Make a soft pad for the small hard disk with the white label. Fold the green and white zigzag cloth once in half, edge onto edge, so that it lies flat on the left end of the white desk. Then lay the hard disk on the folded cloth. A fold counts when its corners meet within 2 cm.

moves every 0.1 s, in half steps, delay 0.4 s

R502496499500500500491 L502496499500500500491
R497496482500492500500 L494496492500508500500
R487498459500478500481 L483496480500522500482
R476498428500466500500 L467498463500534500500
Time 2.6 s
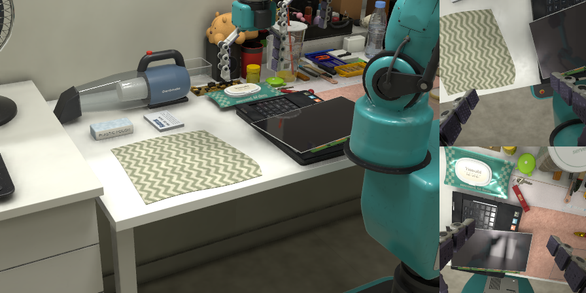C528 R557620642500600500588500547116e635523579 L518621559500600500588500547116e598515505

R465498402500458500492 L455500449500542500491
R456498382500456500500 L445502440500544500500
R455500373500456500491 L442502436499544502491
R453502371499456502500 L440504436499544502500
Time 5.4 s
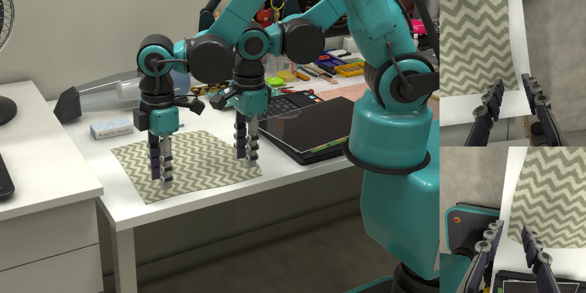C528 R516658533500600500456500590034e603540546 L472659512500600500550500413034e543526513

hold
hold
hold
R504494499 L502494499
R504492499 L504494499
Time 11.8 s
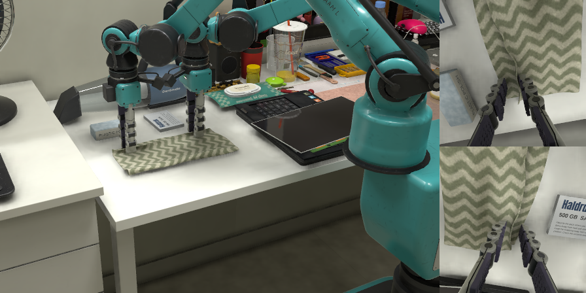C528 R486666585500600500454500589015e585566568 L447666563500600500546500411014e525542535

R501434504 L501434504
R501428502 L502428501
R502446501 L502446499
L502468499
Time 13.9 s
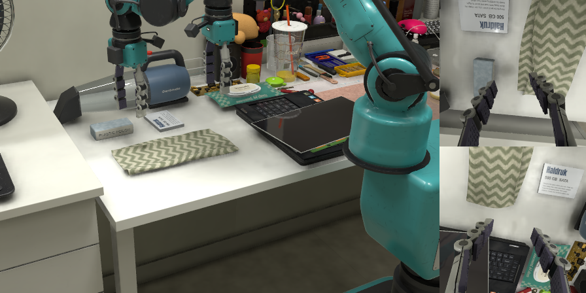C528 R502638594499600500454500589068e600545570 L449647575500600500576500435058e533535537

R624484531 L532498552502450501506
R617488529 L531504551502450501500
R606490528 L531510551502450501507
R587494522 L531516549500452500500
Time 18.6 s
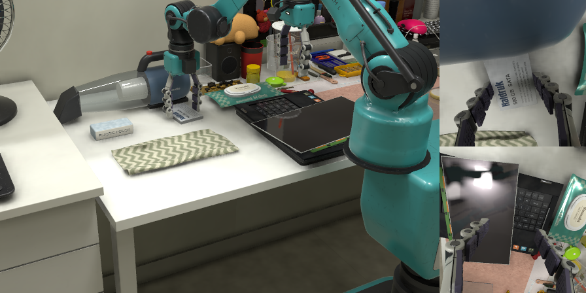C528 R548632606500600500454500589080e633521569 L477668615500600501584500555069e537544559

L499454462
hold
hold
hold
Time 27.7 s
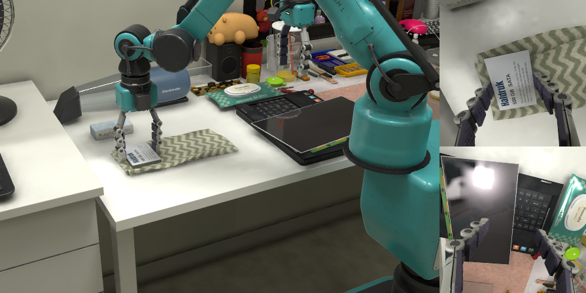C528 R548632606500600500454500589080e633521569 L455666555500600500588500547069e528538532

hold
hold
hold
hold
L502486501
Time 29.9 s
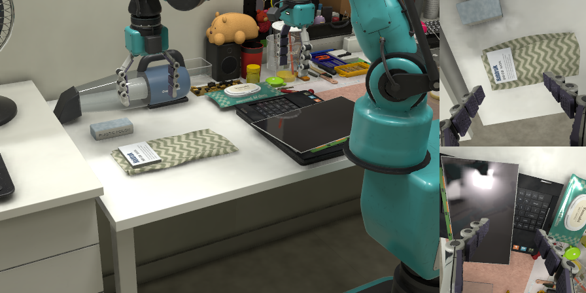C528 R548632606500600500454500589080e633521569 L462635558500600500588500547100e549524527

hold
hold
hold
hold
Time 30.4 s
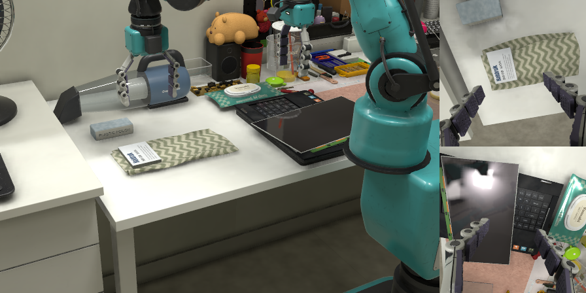C528 R548632606500600500454500589080e633521569 L462635558500600500588500547100e549523527

done
